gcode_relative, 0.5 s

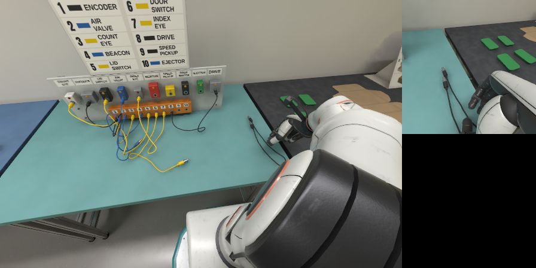R 395 -219 893, 10 44 -90, 70 -67 -25, 10, tips 24 44 155, 25 89 157, 9 62 105, -14 57 94, -31 55 84. Base. Head -8 49. Camera 18 145 1410, 65 -9 -75, -14 -99 0

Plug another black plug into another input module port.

G91 G1 X38.0 Y13.8 Z-0.6 A-0.3 B0.1 C-14.6 S10.3
